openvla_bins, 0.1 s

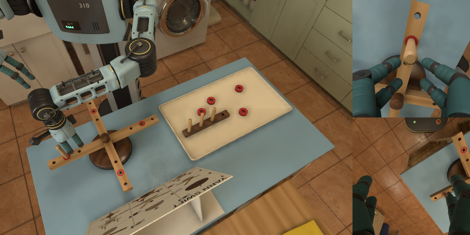R -532 -119 773, 0 55 84, 100 5 -3, 112, tips 19 -66 131, 19 66 131, -19 66 131, -19 -66 131. L -357 89 839, 0 56 83, -67 -62 41, 29, tips 19 23 131, 19 -23 131, -19 -22 131, -19 22 131. Base. Camera 1689, 1 -55 -83

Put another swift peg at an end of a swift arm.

128 128 128 128 128 128 255 128 128 128 128 128 128 128 128 128 128 128 128 140 123 129 128 128 128 65 128 128 128 128 128 128 128 128 128 128 128 128 128 128 128
